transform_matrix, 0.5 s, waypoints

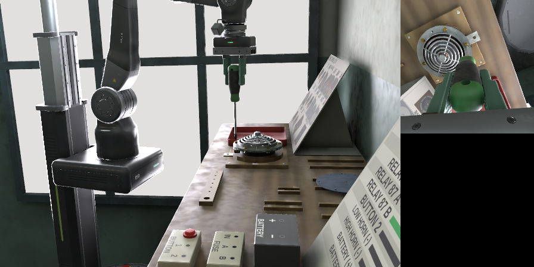R 504 -60 230, 0 0 -100, -99 12 1, 31. Base. Camera 893 -1253 378, -38 90 -23, 92 38 -4
matrix: -0.119 -0.993 -0.005 0.504 -0.993 0.119 0.005 -0.060 -0.004 0.005 -1.000 0.230; gripper: 0.031
base: 0.000 0.000 0.000

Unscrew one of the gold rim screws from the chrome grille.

matrix: -0.928 -0.372 0.000 0.507 -0.372 0.928 0.001 -0.062 -0.001 0.001 -1.000 0.230; gripper: 0.021
